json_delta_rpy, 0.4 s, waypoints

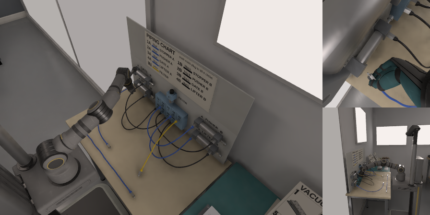R 624 257 82, 30 73 -62, 0 -65 -76, 8, tips 13 30 104, 16 51 105, 3 50 105. Base. Camera 108 -642 1058, 43 50 -75, 76 -65 1

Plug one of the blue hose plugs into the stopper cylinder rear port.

{"arm": {"position": {"x": 1.4, "y": -0.6, "z": 0.2}, "rotation": {"roll": 0.2, "pitch": -0.2, "yaw": -0.4}, "grip": 0.00, "thumb": {"thumb_x": 0.8, "thumb_y": 23.8, "thumb_z": -10.9}, "index": {"index_x": 0.7, "index_y": -16.9, "index_z": -6.9}, "middle": {"middle_x": 0.7, "middle_y": -7.6, "middle_z": -3.6}}, "base": {"forward": 0.2, "left": 0.0, "turn_left": 0.0}}
